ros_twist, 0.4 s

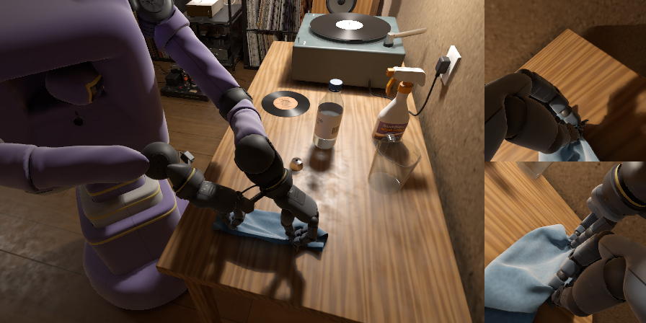R 552 224 53, 20 8 -98, 65 73 20, 0, tips 15 33 106, 26 42 107, 7 42 107. L 649 320 49, 6 -8 -100, -72 -70 1, 0, tips 17 -34 106, 26 -46 106, 7 -46 106. Camera 883 89 566, -65 33 -69, 48 87 -4

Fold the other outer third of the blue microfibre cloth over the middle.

right_twist: {linear: {x: -0.004, y: 0.008, z: 0.010}, angular: {x: 0.04, y: -0.05, z: 0.00}}
right_gripper: {position: 0.000}
right_thumb: {thumb_x: 0.000, thumb_y: 0.000, thumb_z: 0.000}
right_index: {index_x: 0.000, index_y: 0.000, index_z: 0.000}
right_middle: {middle_x: 0.000, middle_y: 0.000, middle_z: 0.000}
left_twist: {linear: {x: -0.005, y: 0.006, z: 0.010}, angular: {x: -0.02, y: -0.04, z: 0.00}}
left_gripper: {position: 0.000}
left_thumb: {thumb_x: 0.000, thumb_y: 0.000, thumb_z: 0.000}
left_index: {index_x: 0.000, index_y: 0.000, index_z: 0.000}
left_middle: {middle_x: 0.000, middle_y: 0.000, middle_z: 0.000}
